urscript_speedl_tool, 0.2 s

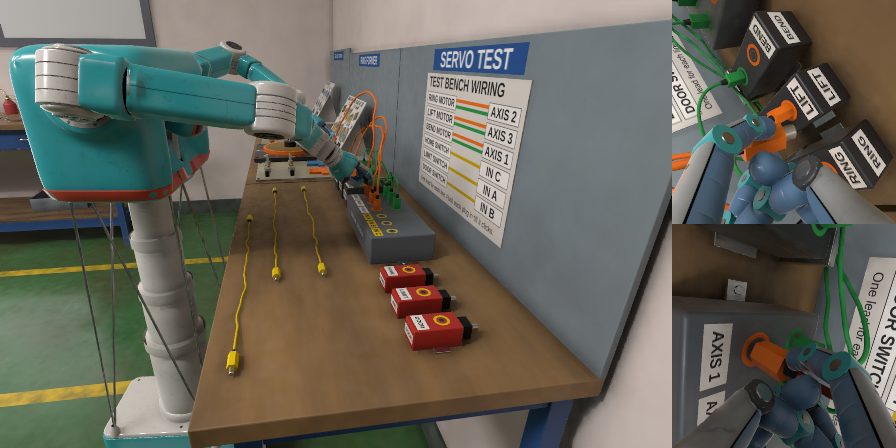R 85 326 1063, 69 66 30, 71 -53 -46, 0, tips 0 25 78, 11 0 124, 0 13 124, 16 0 92. L -26 273 1304, 58 71 -40, -81 53 -24, 0, tips 0 -26 79, 17 0 126, 0 -19 126, 15 0 92. Base. Camera 1256, 0 39 92, 100 0 0

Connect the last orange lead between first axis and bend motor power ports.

speedl(in_tool([-0.004, -0.008, 0.005, 0.00, 0.00, 0.00]), a=5) # right
rq_move(255) # right
set_thumb([0.000, 0.000, 0.000]) # right
set_index([0.000, 0.000, 0.000]) # right
set_middle([0.000, 0.000, 0.000]) # right
set_ring([0.000, 0.000, 0.000]) # right
speedl(in_tool([0.000, 0.000, 0.000, 0.00, 0.00, 0.00]), a=5) # left
rq_move(255) # left
set_thumb([0.000, 0.000, 0.000]) # left
set_index([0.000, 0.000, 0.000]) # left
set_middle([0.000, 0.000, 0.000]) # left
set_ring([0.000, 0.000, 0.000]) # left
set_base([0.000, 0.000, 0.00])
